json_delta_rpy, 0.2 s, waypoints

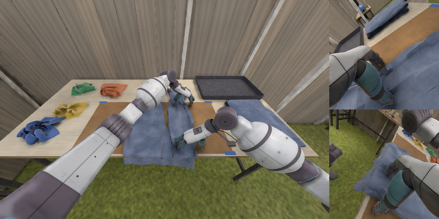R 494 -138 824, 0 0 -100, 0 100 0, 100, tips 21 -3 153, 30 118 155, 6 118 154. L 839 -137 823, 0 1 -100, 0 100 1, 100, tips 21 2 153, 30 -117 155, 6 -118 154. Base. Head 0 45. Camera 218 0 1391, 71 0 -71, 0 -100 0

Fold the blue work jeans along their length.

{"right": {"position": {"x": 0.0, "y": -0.3, "z": -0.6}, "rotation": {"roll": -0.1, "pitch": 0.0, "yaw": -0.2}, "grip": 0.83, "thumb": {"thumb_x": 0.1, "thumb_y": 0.1, "thumb_z": 0.0}, "index": {"index_x": -0.1, "index_y": -1.7, "index_z": -0.1}, "middle": {"middle_x": 0.0, "middle_y": -2.9, "middle_z": 1.0}}, "left": {"position": {"x": -0.1, "y": 0.3, "z": -1.8}, "rotation": {"roll": -0.1, "pitch": -0.3, "yaw": 0.2}, "grip": 0.81, "thumb": {"thumb_x": 0.8, "thumb_y": -2.6, "thumb_z": -0.1}, "index": {"index_x": 0.0, "index_y": 2.0, "index_z": 0.0}, "middle": {"middle_x": 0.0, "middle_y": 3.0, "middle_z": 0.0}}, "base": {"forward": -0.5, "left": 0.1, "turn_left": 0.0}, "head": {"pan": 0.0, "tilt": -0.9}}
